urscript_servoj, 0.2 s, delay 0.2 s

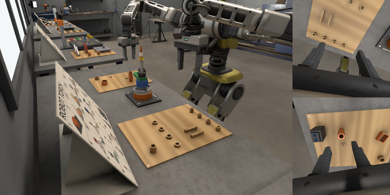R joints 123 55 -126 118 -77 75 136, 385 -237 934, 0 0 -100, 99 17 0, 44. L joints 102 68 -84 117 102 -103 -120, 371 288 1010, 0 0 -100, 17 -99 0, 70. Torso joints 368. Base. Camera 814 836 1236, -40 -81 -44, -89 45 -2
servoj([2.1461, 0.9570, -2.1906, 2.0561, -1.3422, 1.3144, 2.3699]) # right
rq_move(152) # right
servoj([1.7727, 1.1870, -1.4632, 2.0373, 1.7758, -1.7947, -2.0922]) # left
rq_move(94) # left
set_torso([0.368])
set_base([0.000, 0.000, 0.0000])

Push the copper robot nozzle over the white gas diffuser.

servoj([1.9714, 0.9553, -2.1851, 2.0545, -1.4948, 1.2209, 2.4186]) # right
set_base([0.000, 0.000, -0.0001])
